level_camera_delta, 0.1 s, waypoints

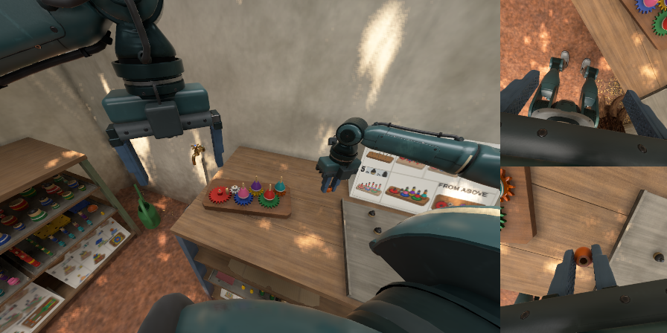R 264 406 396, 0 100 0, 99 0 17, 22. L -112 173 217, 0 100 0, 92 0 39, 110. Base. Camera 549, 0 62 78, 100 0 0

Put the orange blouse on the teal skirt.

R457493525501507500493 L500501500 B499500500
